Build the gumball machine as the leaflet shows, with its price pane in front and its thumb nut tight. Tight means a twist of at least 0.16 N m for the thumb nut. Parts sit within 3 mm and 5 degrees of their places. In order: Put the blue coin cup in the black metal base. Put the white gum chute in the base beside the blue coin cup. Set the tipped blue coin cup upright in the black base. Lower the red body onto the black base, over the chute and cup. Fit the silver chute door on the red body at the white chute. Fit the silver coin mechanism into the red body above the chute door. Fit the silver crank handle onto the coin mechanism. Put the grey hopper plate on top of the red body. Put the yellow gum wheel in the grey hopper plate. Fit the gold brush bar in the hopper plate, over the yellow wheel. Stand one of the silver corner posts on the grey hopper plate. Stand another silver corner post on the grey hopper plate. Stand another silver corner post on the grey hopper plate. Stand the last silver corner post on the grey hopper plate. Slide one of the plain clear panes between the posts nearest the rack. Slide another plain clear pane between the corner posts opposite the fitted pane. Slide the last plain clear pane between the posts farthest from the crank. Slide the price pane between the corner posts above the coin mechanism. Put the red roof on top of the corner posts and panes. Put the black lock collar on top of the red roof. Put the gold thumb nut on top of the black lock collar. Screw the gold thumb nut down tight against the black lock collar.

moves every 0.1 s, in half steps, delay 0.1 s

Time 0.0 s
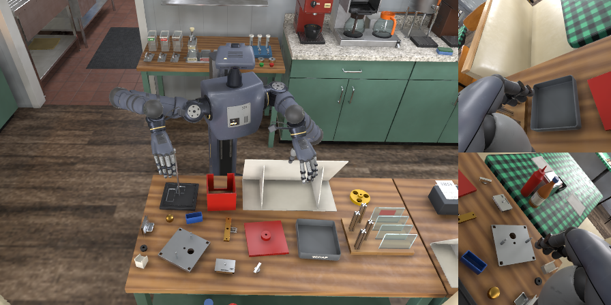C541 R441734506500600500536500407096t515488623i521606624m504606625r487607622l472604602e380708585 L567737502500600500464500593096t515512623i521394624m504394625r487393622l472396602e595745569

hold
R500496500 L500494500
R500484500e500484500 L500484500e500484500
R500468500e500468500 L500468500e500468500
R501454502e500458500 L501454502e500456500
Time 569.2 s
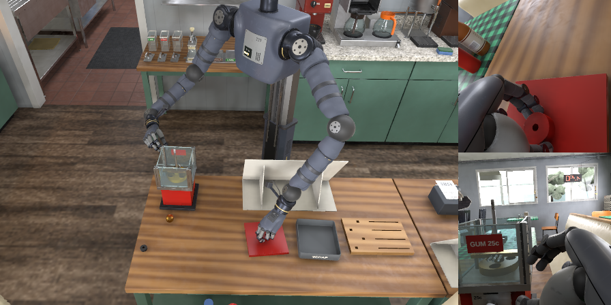C541 R425760561557553438465447423041t515519624i524575625m506575625r490540566l479539560e456715656 L539799471500600500575500566035t515482624i524432626m506431626r490459566l478461560e597683499

L500498500t501476495i499508498m500508497r500500497l501499498
L501494502t503465490i498513496m499512495
L498486501i498514495m499513494r500500497l501499497
L497480500t503468489i498516495m499516493r500500497
L497476500i498517495l500500498
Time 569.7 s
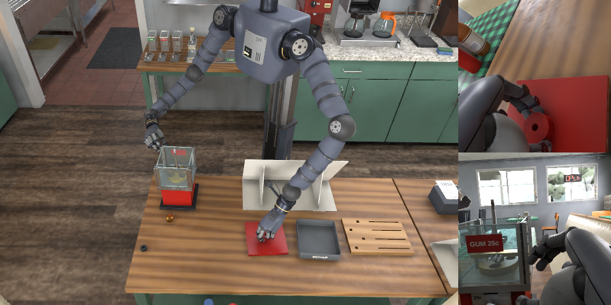C541 R425760561557553438465447423041t515519624i524575625m506575625r490540566l479539560e456715656 L539797471500600500575500566031t515477624i524431625m506430625r490459563l479460557e598681498

L498472501t503468489i498516495m500516494r500500497l500500498
L502474499r500500497l500500498
L502480499
L502486499r500499497l500499498
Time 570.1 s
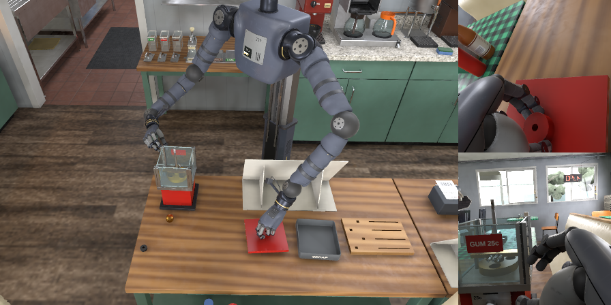C541 R425760561557553438465447423041t515519624i524575625m506575625r490540566l479539560e456715656 L538792471500600500575500566031t515477624i524432625m506431625r490459560l479460554e599677497

hold
hold
L496476501r499499498l500499498
L490452503
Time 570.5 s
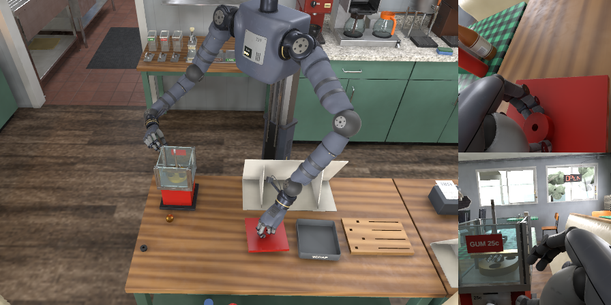C541 R425760561557553438465447423041t515519624i524575625m506575625r490540566l479539560e456715656 L539790471500600500575500566031t515477624i524432625m506431625r490459557l479459553e600675496

L478426502e505444481
L471410505
L464402503
L461402506500502500500
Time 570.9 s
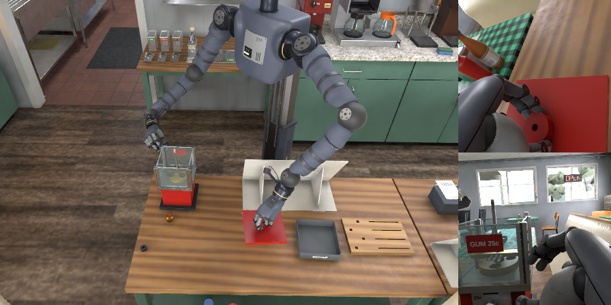C541 R425760561557553438465447423041t515519624i524575625m506575625r490540566l479539560e456715656 L533774471500600500575500566031t515477624i524432625m506431625r490458556l478458551e602662493

L459400510500506500500e508444494
L456400515502508499500
L451402519502508499500
L448408524499508498500
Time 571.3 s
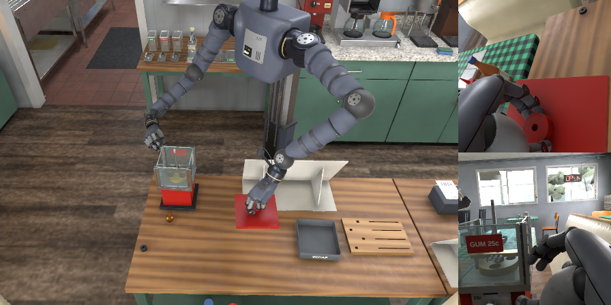C541 R425760561557553438465447423041t515519624i524575625m506575625r490540566l479539560e456714656 L524752473500600500578500563031t515477624i524432625m506431625r490458556l478458551e604651492

L439414526499510498500
L432420527502510499500
L425428532
L425436537
